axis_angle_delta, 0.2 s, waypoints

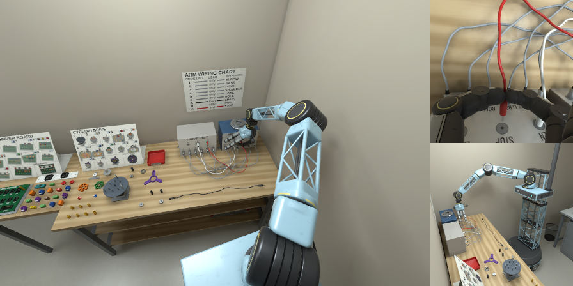R 829 -307 114, 3 14 -99, 15 98 15, 0, tips 0 -7 157, 30 126 156, 0 15 158, -30 127 155. Base. Camera 17 177 1075, 67 -22 -71, -31 -95 0

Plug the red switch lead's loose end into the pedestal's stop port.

position: 0.2 0.0 0.1; rotation: -0.66 -0.75 0.06 0.5; thumb: 0.0 0.3 -0.2; index: 0.0 -0.1 0.0; middle: 0.0 -0.5 -0.2; ring: 0.0 0.0 0.0
